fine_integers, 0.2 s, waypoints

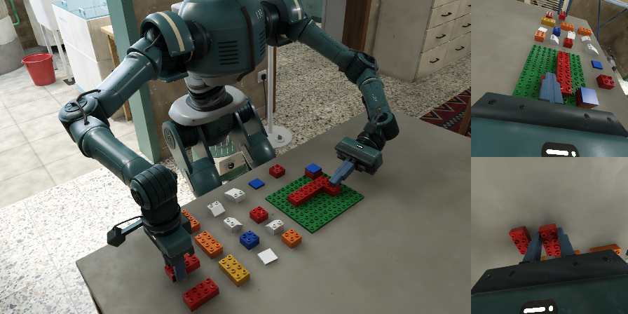R 481 -492 38, 0 4 -100, -100 2 0, 30. L 516 -43 40, -1 -92 -40, -100 1 -1, 0. Base. Camera 952 -687 626, -66 50 -56, 63 78 -4
48063,-49171,3752,-21758,22271,425,3049,51629,-4322,3981,14933,-15229,9876,0,0,0,0

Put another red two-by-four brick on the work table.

48182,-49147,1596,-21779,22288,404,102,51521,-4159,2713,15063,-15282,9692,0,-60,26,2
